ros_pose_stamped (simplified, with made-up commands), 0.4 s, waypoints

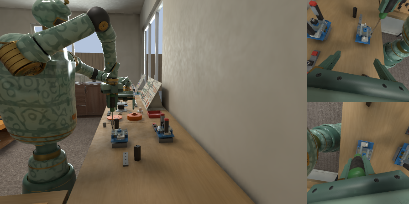R 336 62 994, -3 2 -100, 90 44 -2, 29. L 397 242 940, 0 -71 -71, -100 0 0, 100. Base. Camera 455 -958 1216, 11 97 -20, 99 -11 1
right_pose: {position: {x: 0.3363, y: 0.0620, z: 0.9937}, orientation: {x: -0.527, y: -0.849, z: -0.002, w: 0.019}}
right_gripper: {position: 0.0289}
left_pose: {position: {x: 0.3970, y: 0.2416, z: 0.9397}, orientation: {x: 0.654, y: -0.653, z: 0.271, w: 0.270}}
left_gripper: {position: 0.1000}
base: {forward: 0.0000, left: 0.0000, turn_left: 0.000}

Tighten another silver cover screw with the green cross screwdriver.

right_pose: {position: {x: 0.3370, y: 0.0632, z: 0.9988}, orientation: {x: -0.119, y: -0.993, z: 0.005, w: 0.016}}
right_gripper: {position: 0.0000}
left_pose: {position: {x: 0.3971, y: 0.2415, z: 0.9400}, orientation: {x: 0.654, y: -0.652, z: 0.272, w: 0.268}}
base: {forward: 0.0002, left: -0.0001, turn_left: 0.000}
